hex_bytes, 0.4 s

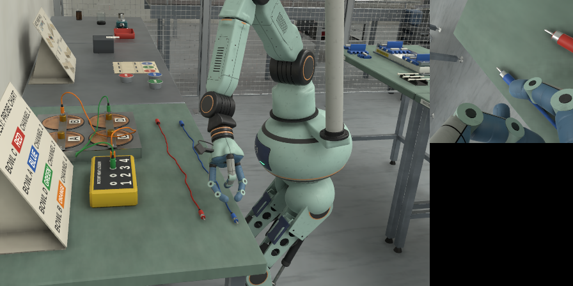R 74 636 1160, 18 70 -69, -17 72 68, 26, tips 0 28 103, 15 9 146, -15 9 146. Base. Camera 689, 2 39 92, 100 -5 0

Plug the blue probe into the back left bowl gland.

8058B29187FC7F37F6D01800800800800800800800800800800800800
